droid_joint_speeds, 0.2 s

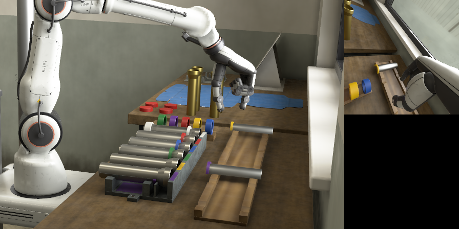R joints -26 -1 102 -2 47 -29, 563 293 129, 3 1 -100, 80 60 3, 34, tips 21 28 177, 21 105 178, 9 62 105, -14 57 94, -30 55 84. Torso joints 342. Camera 750 -1450 495, -20 95 -23, 97 22 5

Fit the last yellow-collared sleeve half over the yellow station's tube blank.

[0.04, 0.32, -0.32, 0.53, 0.23, -1.01, 0.75, 0.000, 0.000, 0.000, 0.000, 0.000, 0.000, 0.000, 0.000, 0.000, 0.000, 0.000, 0.000, 0.000, 0.000, 0.000, 0.000]
